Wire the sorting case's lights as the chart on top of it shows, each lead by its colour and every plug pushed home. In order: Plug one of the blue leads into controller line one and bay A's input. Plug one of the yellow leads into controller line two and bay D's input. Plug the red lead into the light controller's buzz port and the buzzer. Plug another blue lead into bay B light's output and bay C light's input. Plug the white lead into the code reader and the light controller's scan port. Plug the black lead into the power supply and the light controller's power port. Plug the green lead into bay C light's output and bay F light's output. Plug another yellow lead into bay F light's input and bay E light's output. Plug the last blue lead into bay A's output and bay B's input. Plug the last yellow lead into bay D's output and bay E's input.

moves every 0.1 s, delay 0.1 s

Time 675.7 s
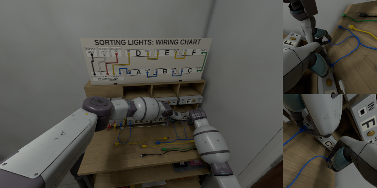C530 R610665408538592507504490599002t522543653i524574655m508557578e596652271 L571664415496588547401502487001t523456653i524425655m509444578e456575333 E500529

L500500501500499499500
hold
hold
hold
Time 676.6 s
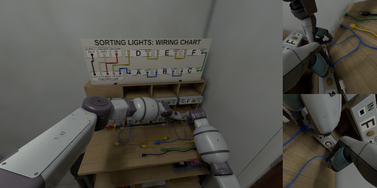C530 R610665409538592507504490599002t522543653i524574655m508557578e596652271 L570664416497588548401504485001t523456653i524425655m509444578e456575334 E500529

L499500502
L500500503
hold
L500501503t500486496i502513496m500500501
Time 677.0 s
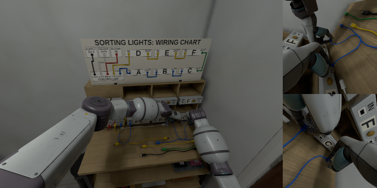C530 R610665409538592507504490599002t522543653i524574655m508557578e596652271 L570664417497588548401505485001t524456653i524425655m509444578e456575334 E500529

Lt500484495i502516495
L499501504t500482494i503518494
L499501504t500480493i503521493
Lt500478492i504523492
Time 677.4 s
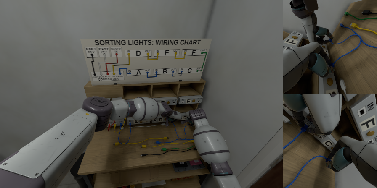C530 R610665409538592507504490599002t522543653i524574655m508557578e596652271 L570664417497588548401505485001t524456653i524425655m509444579e456576334 E500529

Lt500477491i504524491
hold
hold
hold
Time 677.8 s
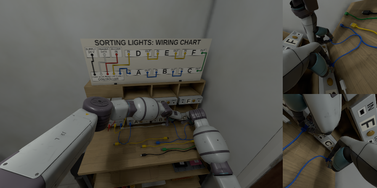C530 R610665409538592507504490599002t522543653i524574655m508557578e596652271 L570664417497588548401505485000t524455653i524425655m509444579e456576334 E500529

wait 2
L498501502
L498501501
L499501500
L499500499
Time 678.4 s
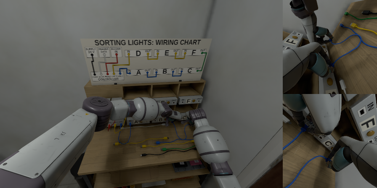C530 R610665409538592507504490599002t522543653i524574655m508557578e596652271 L570664417497588548401505485000t523455653i524425655m509444579e456576334 E500529

L499500498
L500500498t500481493i504522492
L501500498t500488496i503515495m500500499
Lt500491497i502512496
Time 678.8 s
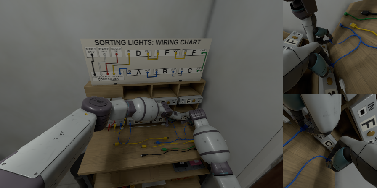C530 R610665409538592507504490599002t522543653i524574655m508557578e596652271 L570664416497588548401505485000t521455652i524425655m509444579e455575334 E500529

Lt501490497
Lt502489497i501511497
Lm500500501
hold
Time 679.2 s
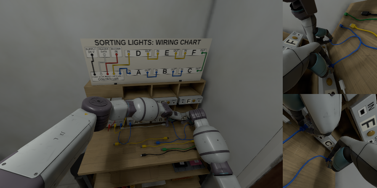C530 R610665409538592507504490599002t522543653i524574655m508557578e596652271 L570664416497588548401505485001t520456653i524425655m509444578e455575334 E500529

hold
L500500500500499500500
L501501500500498499500
L501501500501498499500
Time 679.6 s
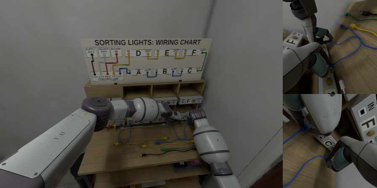C530 R610665409538592507504490599002t522543653i524574655m508557578e596652271 L570664416496588548401505484001t520456653i524425655m509444579e455576334 E500529

L500501501501497499500
L500500501501497499500
L500501501500498499500
L501500501500499499500
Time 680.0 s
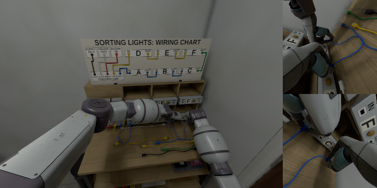C530 R610665409538592507504490599002t522543653i524574655m508557578e596652271 L570665416496587549402507480001t520456653i524425655m509444579e455578333 E500529

L501500502
L500500502
Lt504489497
L499499502
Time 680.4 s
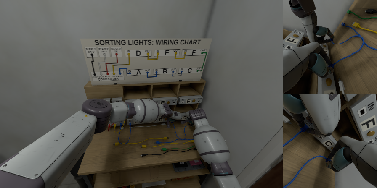C530 R610665409538592507504490599002t522543653i524574655m508557578e596652271 L571665417496587549402507480001t521456653i524425655m509444579e455578333 E500529

hold
Rt501510497i502488496m500499501 L500500502
hold
Lt502488496i502512496
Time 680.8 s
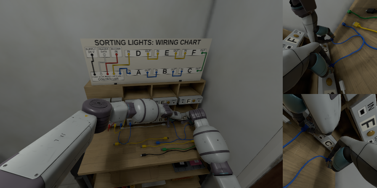C530 R610665409538592507504490599002t522543653i524574655m509556578e596652271 L571665417496587549402507480001t523456653i524425655m509444579e456578333 E500529

Lt501485495i502515495
Lt502483494i503517494
Lt502481494i503519494
Lt503479493i504521493
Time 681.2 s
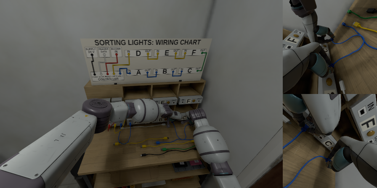C530 R610665409538592507504490599002t522542653i524573655m509556579e596652271 L571665417496587549402507480001t522456653i524426655m509444579e456578333 E500529

Lt503477491i504524491
hold
Lt502483494i502519494m500500499
Lt501487496i501514495
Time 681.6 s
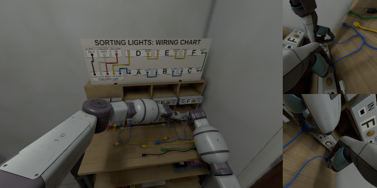C530 R610665409538592507504490599002t522542653i524573655m509556579e596652271 L571665417496587549402507480000t522455652i525425656m509444579e456578333 E500529

Lt502485495i502517494
Lt502482494i503519493
Lt503479493i504521493
Lt503477492i504523492m500500501
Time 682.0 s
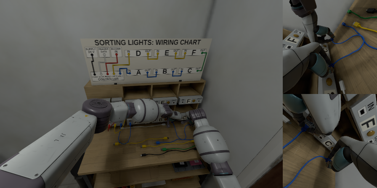C530 R610665409538592507504490599002t522542653i524573655m509556579e596652271 L571665417496587549402507480000t522456653i524426655m509444578e456578333 E500529

hold
Lt502484495i502518494
Lt503481494i503520493
Lt503479492i504523492
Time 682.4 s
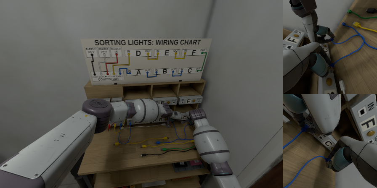C530 R610665409538592507504490599002t522542653i524573655m509556579e596652271 L571665417496587549402507480000t522456653i524425656m509444579e455578333 E500529

Lt503477491i504524491
Lt502483494i502519494m500500499
Lt501490497i500512496
hold
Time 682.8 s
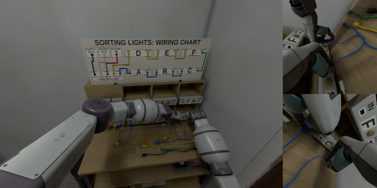C530 R610665409538592507504490599002t522542653i524573655m509556579e596652271 L571665417496587549402507480000t522455653i524425656m509444578e456578333 E500529

Lt502487496i502514496
Lt502488496i502512496
Lt502487496i502514496
Lt502485495i502516495m500500501
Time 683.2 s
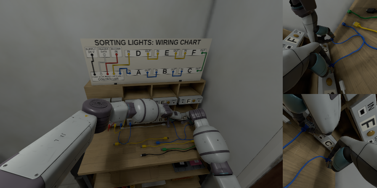C530 R610665409538592507504490599002t522542653i524573655m509556579e596652271 L571665417496587549402507480001t522456653i524425655m509444578e456578333 E500529

Lt502487496i502514496
Lt502484495i502516495
Lt503483494i503518494
Lt503480493i504520493
Lt504472489i505528489
L499500501t503474490
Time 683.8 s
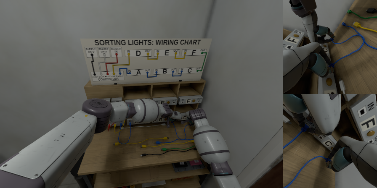C530 R610665409538592507504490599002t522542653i524573655m509556579e596652271 L571665417496587549402507480000t522456653i525426656m509444579e456578333 E500529

Lt503480493i503521493m500500499
L499499503
L499500504t503477491i504524491
L499500504t503474490i504527489
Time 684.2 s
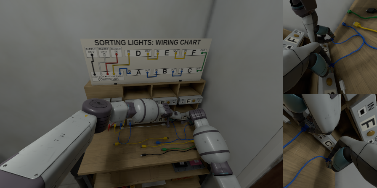C530 R610665409538592507504490599002t522542653i524573655m509556579e596652271 L570664418496587549402507480000t523456653i525426656m509444578e456577333 E500529

Rt502511497i501490497 L498501504t504471488i505530487
L498501505t504470487i506531486m500500501
L498501505
L498502506i506531487
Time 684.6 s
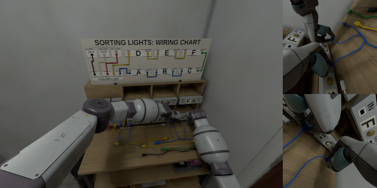C530 R610665409538592507504490599002t522542653i524574655m509556579e596652271 L570665419497587549402507480000t523455653i524426655m509444578e456578333 E500529

L498502506
L498502507
L498502507
L497503508
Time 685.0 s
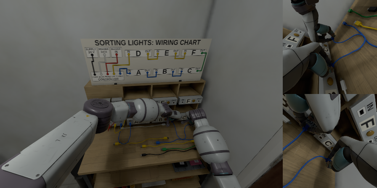C530 R610665409538592508504490599002t522542653i524574655m509556579e596652272 L571665420497587548402507480000t524455653i524426655m509444579e457578334 E500529

L497503509
L497503510
Le503498501
Lt501471488i506532486
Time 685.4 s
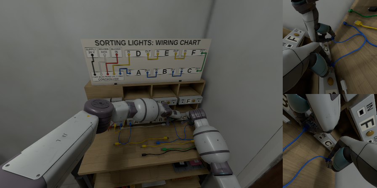C530 R610665409538592508504490599002t522542653i524574655m509556579e596652272 L571665420497587548402507480000t524455653i524426655m509444579e458577334 E500529

hold
L497503507
hold
hold
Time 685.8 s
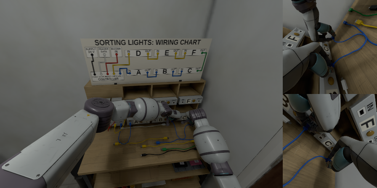C530 R610665409538592508504490599002t522542653i524574655m509556579e596652271 L570664421497587548402507480000t524455653i524426655m509444579e458577334 E500529

hold
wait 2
L496503508
hold
L495504508
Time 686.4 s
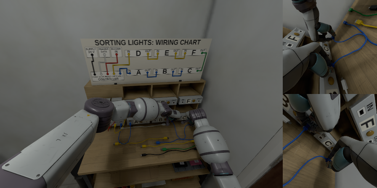C530 R610665409538592508504490599002t522542653i524574655m509556579e596652272 L570664421497587548402507480000t524455653i525426655m509444579e458577334 E500529

hold
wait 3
L496503507
L497503506
L497503505
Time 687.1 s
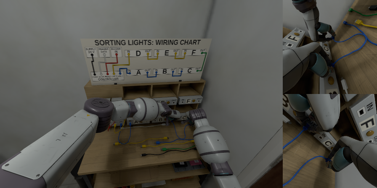C530 R610665409538592508504490599002t522542653i524574655m509556579e596652271 L570664421497587548402507480000t524455653i525426655m509444579e457577334 E500529

L498502503
L499502502
L499502500
L499501499
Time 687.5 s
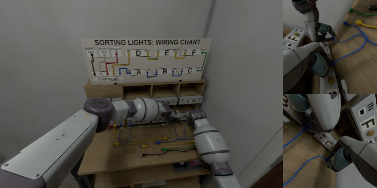C530 R610665408538592507504490599002t522542653i524574655m509556579e596652271 L570664420497587549402507480000t523455653i524426655m509444579e457577333 E500529

hold
hold
L500500499t503474490i505529488
Lt503476491i504528489m500500499
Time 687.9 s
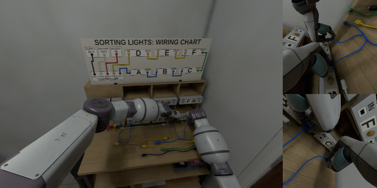C530 R610665408538592507504490599002t522542653i524574655m509556579e596652271 L570664419496587549402507480000t522456653i524426655m509444578e457577333 E500529

L500500500t503480493i504524491
Li504523491
Lt503487496i503516495
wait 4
L500500499
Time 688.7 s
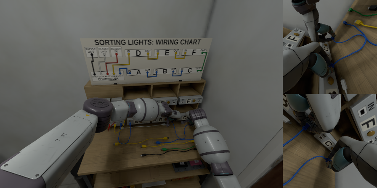C530 R610665408538592507504490599002t522542653i524574655m509556579e596652271 L570664419496587549402507480001t522456653i524426656m509444578e457577333 E500529

L500500498
Lt503485495i502517494m500500501
L501500498t504481494i503521493
Lt504478492i504524491
Lt505475491i505526490
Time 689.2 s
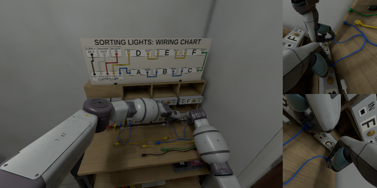C530 R610665408538592507504490599002t522542653i524574655m509556579e596652271 L570664419496587549402507480001t522456653i524426655m509444579e456577333 E500529

Lt505472489i505529488
Lt504478492i503523491
Lt501493498i500508498
Lt500501500i500499500
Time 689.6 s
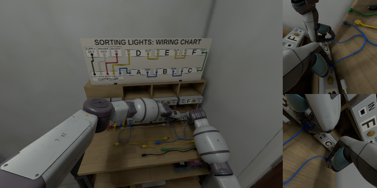C530 R610665408538592507504490599002t522542653i524574655m509556579e596652271 L570664419496587549402507480001t522456653i526426656m509444579e457577333 E500529

Lt500501500
Lt500501500i499499500
hold
Lt501502500i500497500
Lt501507499i499494499m500501504
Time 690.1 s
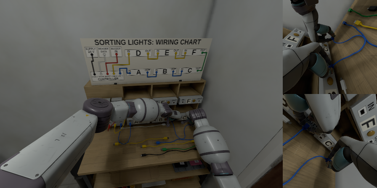C530 R610665408538592507504490599002t522542653i524574655m509556579e596652271 L570664419496587549402507480005t521459653i524424656m509444579e457577333 E500529

Lt501509500i499493499m500500507
Lt500506500i499496499m500500507
Lt500502501m499500507
Lm499500503
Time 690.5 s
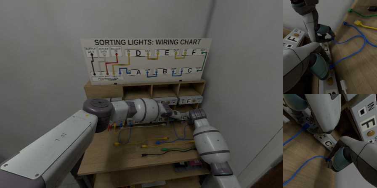C530 R610665408538592507504490599002t522542653i524574655m509556579e596652271 L570664419496587549402507480016t522467653i523418655m509445586e456577333 E500529

Lt500499500m500500503
Lm500500503
hold
Lm500500502
Lm500500502
Lt499501500i499499500m500501502
hold
R499500499500499500500 L499500499t500501500
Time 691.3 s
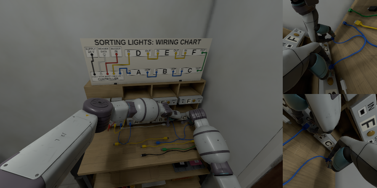C530 R610665408538592507504490599002t522542653i524574655m509556579e596652271 L570664419496587549402507480015t521467653i523417655m509446593e457577333 E500529

R499500499500498499500
R499499499500497499500 L500499499
R499499499499496499500 L501497499
R500500499499495499500 L500497499
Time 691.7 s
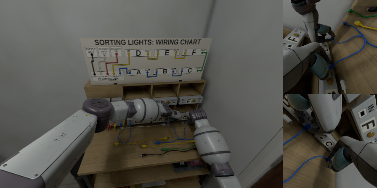C530 R609665408539592509499491600002t522542653i524574655m509556579e598652270 L570664418496587549402507480015t521467653i523417655m509446593e456577333 E500529

R500500499499494499500 L500497499
R499500499499493499500 L500497499
R499499499499492499500t503511497 L500495499
R499500498499491498500 L500495498
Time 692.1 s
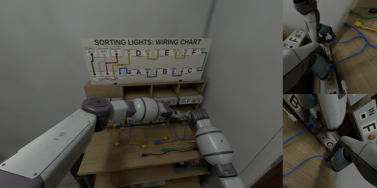C530 R609664408540591511489492599002t522542653i524574655m509556579e601651269 L570662418496587549402507480015t521467653i523417655m509446593e455576333 E500529

R499500498498490498500t503513496i502488496 L500494498
R498499498498489498500t502511497i501489497 L501494498
R499498498498488497500t502512496i502488496 L501493498
R499499497498487497500t502515496i502486495 L501493497
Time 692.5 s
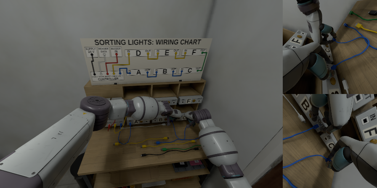C530 R608664407542589516473496596002t522543653i524574655m509556579e607649267 L570660417496587549402507480015t521467653i523417655m509446593e454575334 E500529

R499498498498487498500t502512497i502488496 L500493497
R498497498499487498500t502515495i502486495 L499493497e498493501
R497498499499487498500t503518494i503483494 L498496496500498501500
R497499499499486499500t503520493i503481493 L496497496499496501500
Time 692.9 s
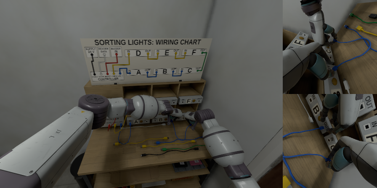C530 R607663407542588522455499589001t523543653i524573655m509556579e613646266 L570657416495587549402507479015t521467653i523417655m509446593e453572334 E500529

R496500500499486500500t503522493i504478492 L495500494499495501500
R496500500500486501500t503525491i504476490 L494498495499494501500
R495500501500486501500 L495498494499494501500
R496500501500487501500t503524491 L495498495499494501500
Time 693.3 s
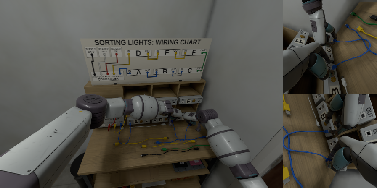C530 R605663407537588530438500578001t522543653i524573654m509556579e619642265 L567656414490588547405505471015t521467653i523417655m509446593e451573334 E500529

R496500501500487501500 L495499494499494501500
R496499501500486500500 L493499495500494501500
R496499501500486500500 L493499495500494501500
R496499502499486501500e505494505 L494498495499494501500
